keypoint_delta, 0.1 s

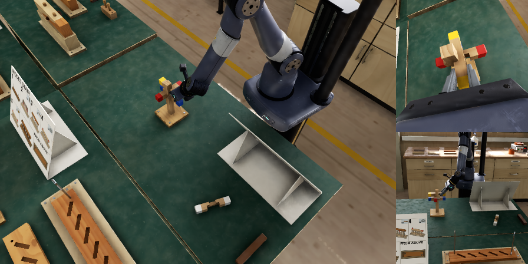R -101 939 843, -43 75 51, 76 0 65, 25. Base. Camera 1902, 0 83 56, 100 0 0

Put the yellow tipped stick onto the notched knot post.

R501501500518501517480501484 B500500500
